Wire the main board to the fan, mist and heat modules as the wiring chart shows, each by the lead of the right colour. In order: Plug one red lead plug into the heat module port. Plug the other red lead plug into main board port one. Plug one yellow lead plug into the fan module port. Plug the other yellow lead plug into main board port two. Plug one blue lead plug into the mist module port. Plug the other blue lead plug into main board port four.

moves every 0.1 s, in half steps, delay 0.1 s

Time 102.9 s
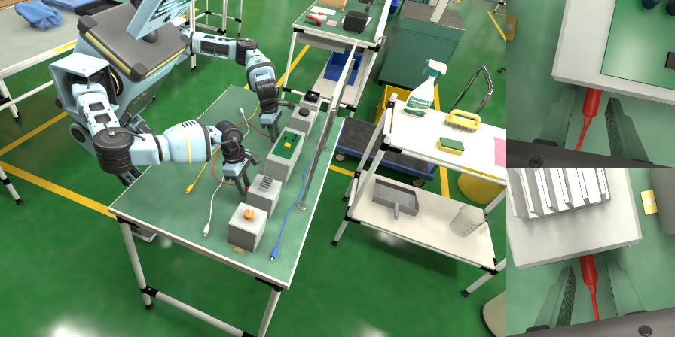C542 R512688430533594486461500408032e423635409 L543689503531594487461500408033e507636585

R473464512500500500504e482476490 L476464514501498498504
R463454514500508500500 L472452530501492498500
R458456514499516502500 L475456546500482500500
R463470509502526501500 L485470558499474502500
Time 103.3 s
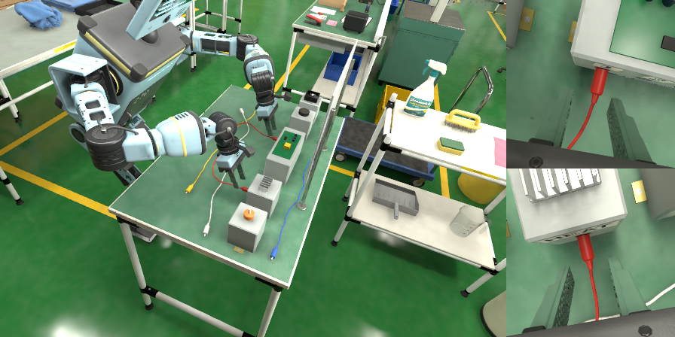C542 R506681432532593485458500409036e420631407 L538681507532594488465500406037e508633589

R469484506502532501500 L495486563501468503500e501484544
R473492504499534502500 L499492568502464501500
R474494502499536502500 L500490571500462500500
R471494503500536500500 L498492574500464500500
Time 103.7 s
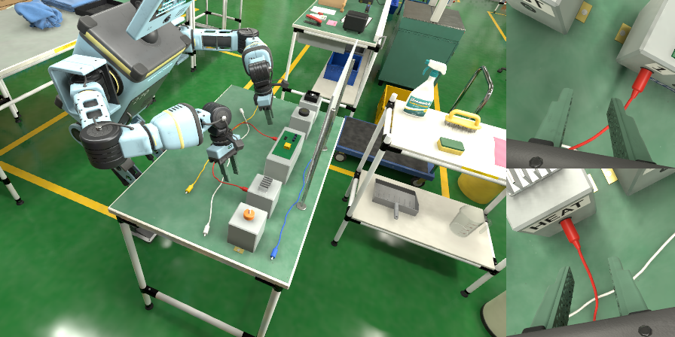C542 R499677433526594477435500424036e418629407 L537677523534594497493500400037e508629601

R470492504500534500500 L498494574500464500500
R472492505500534500500 L498494572502464501500
R475492505500536500504e504488502 L497494569502464501504e493490542
R475494505500536500500 L498494567500464500500
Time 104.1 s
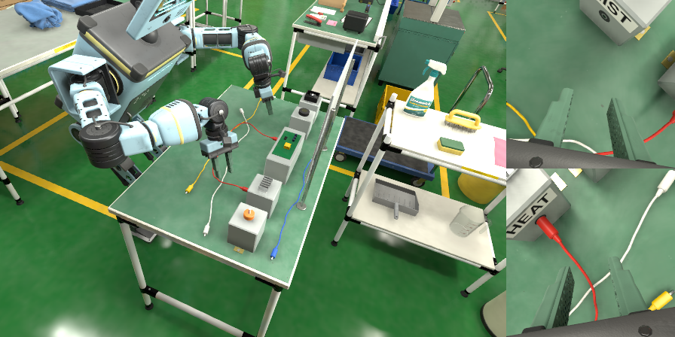C542 R493675434520594471417500444041e418627407 L536676539533594507519500402041e507628612

R473494504502534501500 L499494568500462500500
R472500505502534501500 L499498568502464501500
R469504506499534502500 L497502569502464501500
R468506508499534502500 L497506569500464500500
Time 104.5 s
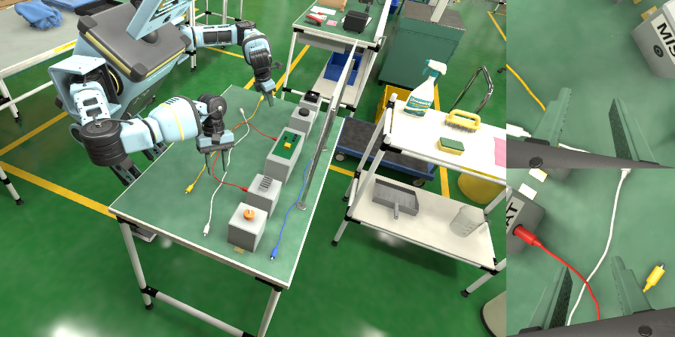C542 R486675435511594467406500467040e419627407 L536675554530594516545500411041e505629621

R467508510500536500500 L497508569500464500500
R466512509500536500500 L495512568500464500500e485504544
R464516508500534500504e496500498 L492518569500464500504e482500545
R463520509500534500500e495490497 L491520568500464500500e483506541
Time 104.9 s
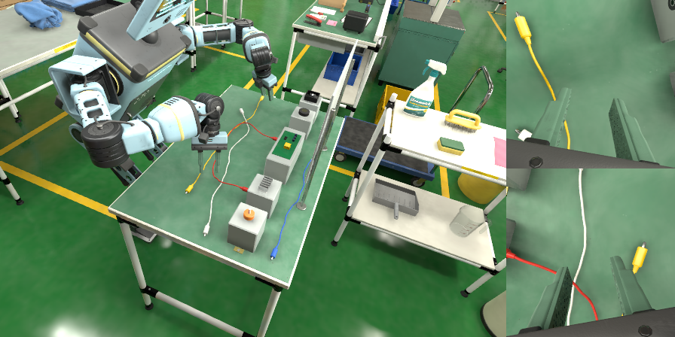C542 R480677437504594465401500490040e419628407 L535677567526594522565500424041e503630628

R465520510500536500500e495486497 L489520567502464501500
R462524511502536501500e495494497 L487520566502464501500
R464522512502534501500 L487516561500464500500
R463522509500534500500 L486520559500464500500
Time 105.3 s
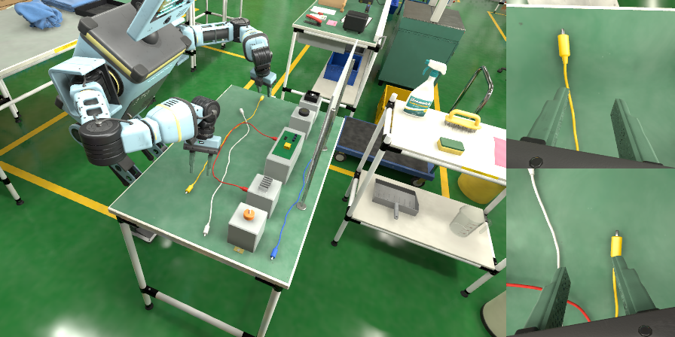C542 R472682439495594466401500516044e418627407 L533682581519594528583500445045e499632638

R464522508499532502500 L488522560500466500500
R471518507500526500503 L491518550500472500503
R480512507500520500500 L493512537500480500500
R489506503 L496508520502490501496
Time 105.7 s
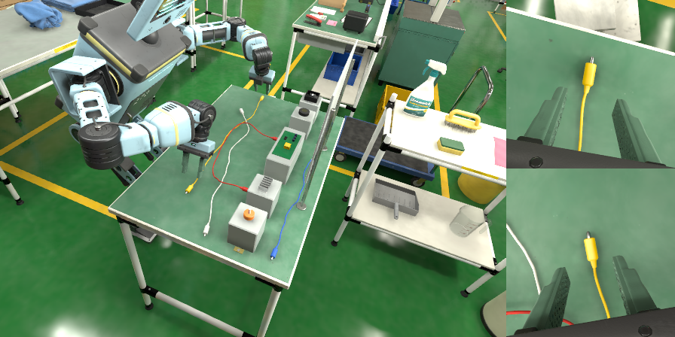C542 R465686441487594468408500539047e416629406 L530686594512594532594500467048e493635647

R497502501502502501496
L500500500500500500500
R500500500500500500500
hold
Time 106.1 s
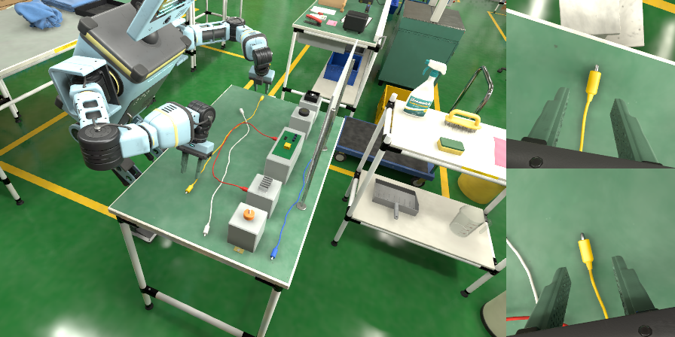C542 R464686441486594469408500540043e416629406 L530686594511594532595500468044e493635647

hold
hold
R501520494500498500496 L504522505500500500496
R500540488500498500492 L508542511500500500492
R500548484500498500500 L508550515e494512506
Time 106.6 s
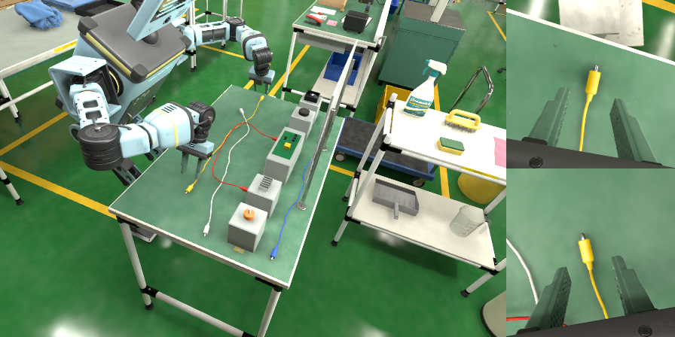C542 R464688441487594468408500539039e416630405 L530688595511594532595500468040e493635647

R500546484500498500497 L506546515500502500497e494508506
R498538487 L505538512
R499528490 L504528509
R500514496 L503512504
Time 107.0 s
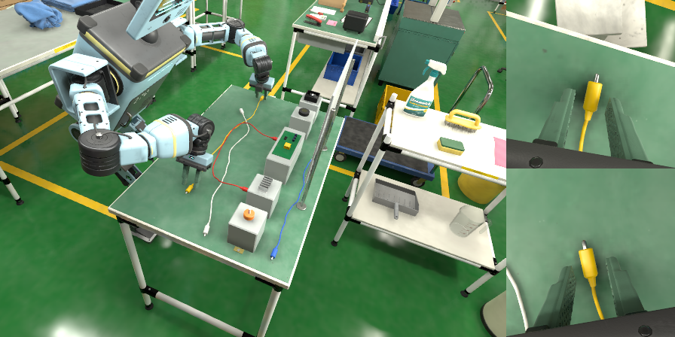C542 R464698438486594468408500538032e415634405 L532698598511594533594500467033e492638649

L502504501
L500500500
R500500500500500500467 L500500500500500500467
hold
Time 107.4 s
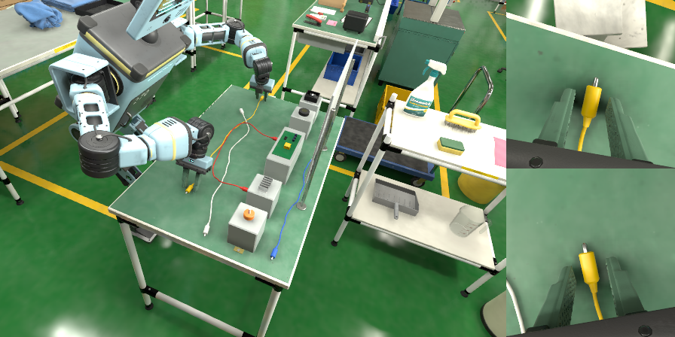C542 R464699437487594468408500538032e414635405 L532699598511594532594500467033e491639649

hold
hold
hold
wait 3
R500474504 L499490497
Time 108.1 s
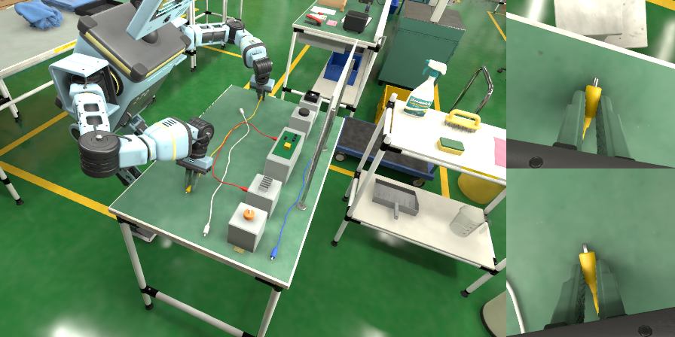C542 R464700437487594468408500538013e414635405 L532699598511594532594500467013e491639649

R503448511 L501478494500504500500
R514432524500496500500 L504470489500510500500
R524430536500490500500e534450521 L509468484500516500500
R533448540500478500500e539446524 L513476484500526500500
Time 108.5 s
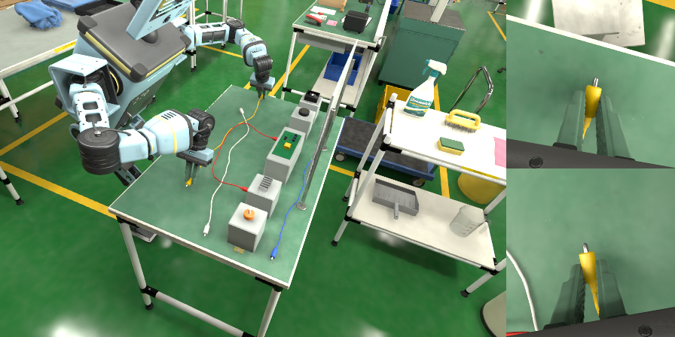C542 R465690440487594468407500537013e416632405 L532695597512594532593500464013e492637648

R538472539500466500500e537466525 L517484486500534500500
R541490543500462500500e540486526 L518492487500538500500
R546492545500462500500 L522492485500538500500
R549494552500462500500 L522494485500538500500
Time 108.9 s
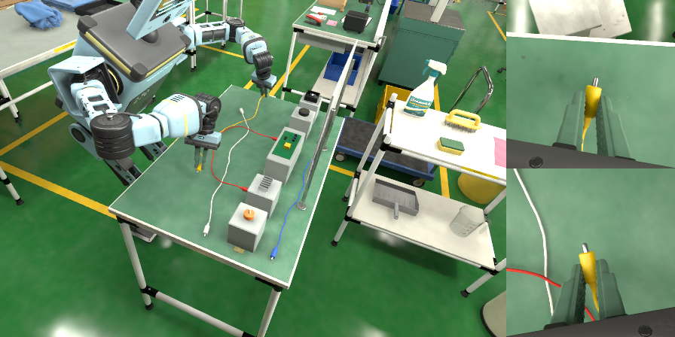C542 R473683449494594466401500516013e424624411 L536691594519594528582500443013e492636648

R552494555501462498500 L524496486500538500500
R552494555501460498500 L524496486498538499500
R552494555500460500500 L522496485498538499500
R551496557500462500500e542492541 L522494485500538500500e499492502
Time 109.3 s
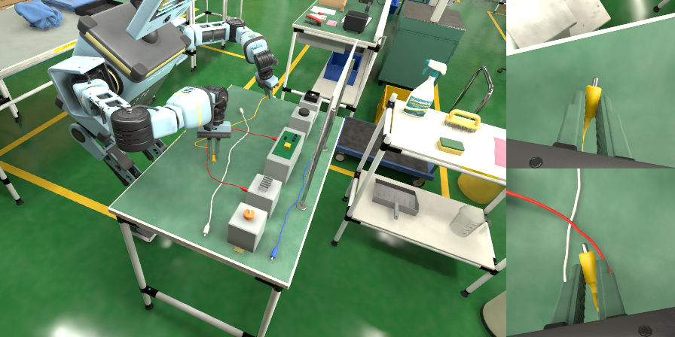C542 R485681462506594466401500483012e437623421 L541690590527594520560500420013e492636648

R551498557500462500500e538492539 L524492486500538500500e500490500
R548496554501462498500e534494539 L522490485500540500500
R548496554501462498500 L519492485500540500500
R549494552500462500500 L519494485500538500500
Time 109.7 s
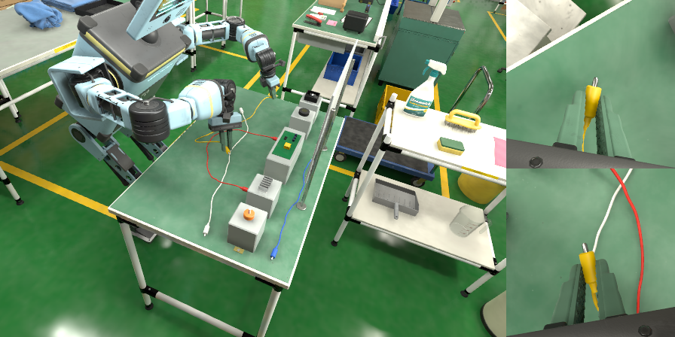C542 R496680474515594469410500456012e444622429 L546689587532594512534500406013e492634648

R551494553500460500500 L520494484500538500500
R551494553501460498500 L520494484500538500500
R547492551501462498500 L519494485498538499500
R547496548500462500500 L520494484498538499500
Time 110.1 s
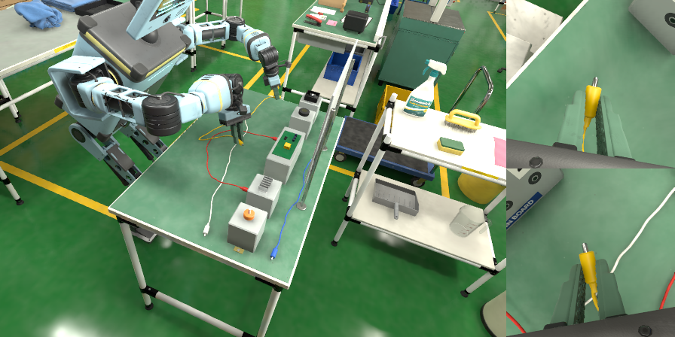C542 R506679484522594474425500434012e449622435 L550688584534594504510500400013e492634648

R550504546500462500500 L521496482500538500500
R562518541501464498500 L529500477500538500500
R570532531501466498500 L538504473500538500500e513496480
R566544520500470500500 L545506472501534498500
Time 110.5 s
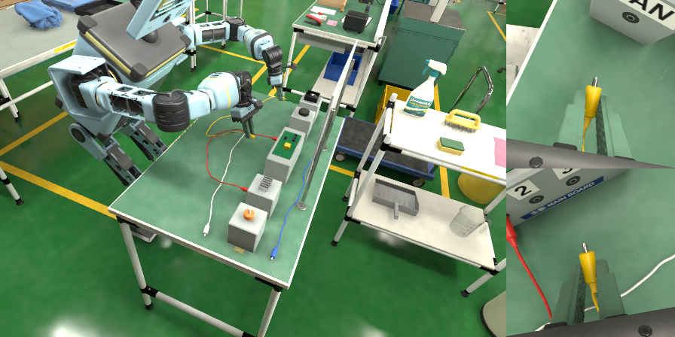C542 R517680494529594481446500416012e454625443 L555687580533594493481500402013e493635647

R559544509501476498500 L544508474501528498500
R549534497501486498500 L538510480500516500500
R537518491 L531504485
R520506493 L515502492
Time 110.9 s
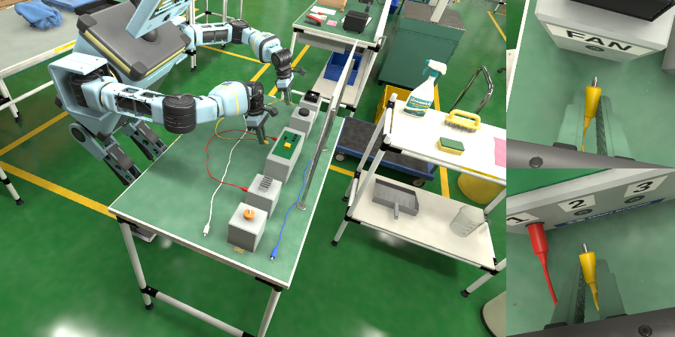C542 R531689496532594487462500408012e458631451 L565689574531594487461500408013e498635639

L504500497
hold
hold
L502500501500502500500
